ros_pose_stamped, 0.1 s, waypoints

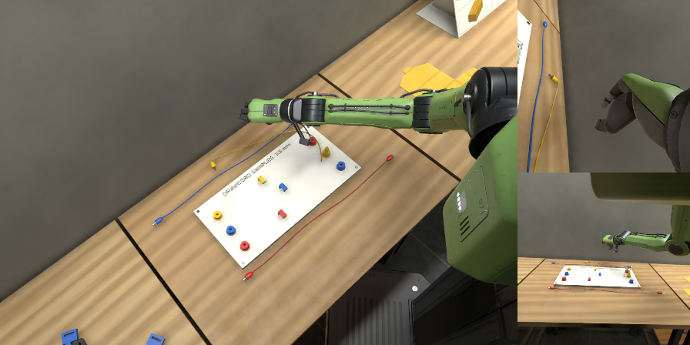R 552 -440 139, 47 -48 -74, 88 26 39, 16, tips 15 25 125, 16 69 126, 6 43 74, -10 40 66. Base. Camera 369 298 1104, 12 -49 -86, -99 -13 -6
pose: {position: {x: 0.5517, y: -0.4395, z: 0.1393}, orientation: {x: 0.605, y: 0.710, z: -0.032, w: 0.357}}
gripper: {position: 0.0162}
thumb: {thumb_x: 0.0152, thumb_y: 0.0250, thumb_z: 0.1246}
index: {index_x: 0.0155, index_y: 0.0694, index_z: 0.1259}
middle: {middle_x: 0.0065, middle_y: 0.0431, middle_z: 0.0742}
ring: {ring_x: -0.0099, ring_y: 0.0404, ring_z: 0.0656}
base: {forward: 0.0000, left: 0.0000, turn_left: 0.000}

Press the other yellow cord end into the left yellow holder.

pose: {position: {x: 0.5759, y: -0.4253, z: 0.1420}, orientation: {x: 0.585, y: 0.721, z: -0.085, w: 0.362}}
gripper: {position: 0.0165}
thumb: {thumb_x: 0.0152, thumb_y: 0.0242, thumb_z: 0.1246}
index: {index_x: 0.0155, index_y: 0.0693, index_z: 0.1259}
middle: {middle_x: 0.0066, middle_y: 0.0433, middle_z: 0.0741}
ring: {ring_x: -0.0099, ring_y: 0.0404, ring_z: 0.0651}
